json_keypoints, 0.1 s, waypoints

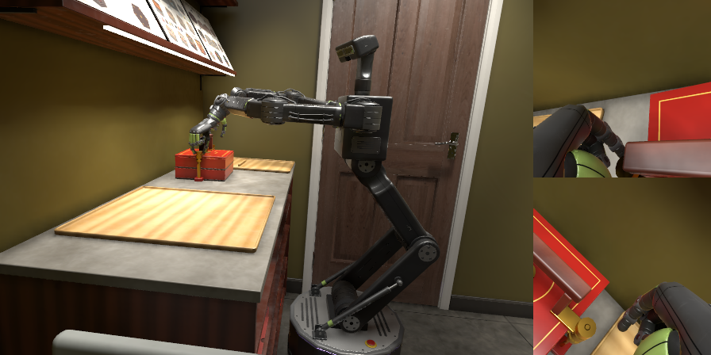R 667 -217 1032, 0 0 -100, 98 19 0, 22, tips 15 21 124, 16 73 125, 6 43 74, -10 40 66, -21 39 59. L 675 60 991, 0 0 -100, -85 -53 0, 12, tips 15 -28 125, 15 -67 126, 7 -44 74, -10 -41 66, -21 -39 60. Base. Camera 289 1425 1196, 7 -97 -22, -100 -8 4
{"right": {"points": [667.2, -217.4, 1152.1, 646.0, -221.2, 1032.2, 687.7, -213.3, 1032.1], "thumb": [15.3, 20.9, 124.1], "index": [15.6, 73.2, 125.2], "middle": [6.4, 43.4, 74.4], "ring": [-10.3, 40.2, 65.8], "little": [-21.5, 39.3, 59.3]}, "left": {"points": [674.6, 59.9, 1110.5, 660.8, 51.0, 990.5, 688.3, 68.3, 990.5], "thumb": [15.0, -27.9, 124.6], "index": [15.3, -67.1, 126.0], "middle": [6.5, -43.6, 74.0], "ring": [-10.0, -40.6, 65.9], "little": [-21.0, -38.9, 59.8]}, "base": [0.0, 0.0, 0.000]}

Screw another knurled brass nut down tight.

{"right": {"points": [667.2, -216.8, 1152.4, 646.1, -220.4, 1032.5, 687.2, -213.1, 1032.3], "thumb": [15.4, 20.7, 124.2], "index": [15.5, 73.2, 125.1], "middle": [6.3, 43.5, 74.6], "ring": [-10.4, 40.5, 65.0], "little": [-21.1, 39.1, 59.3]}, "left": {"points": [674.6, 59.1, 1110.8, 665.9, 53.7, 990.8, 683.0, 64.1, 990.8], "thumb": [16.0, -38.2, 121.6], "index": [16.5, -54.1, 121.9], "middle": [6.5, -43.7, 72.0], "ring": [-10.0, -40.6, 64.0], "little": [-21.0, -38.9, 57.8]}, "base": [0.0, 0.0, -0.001]}
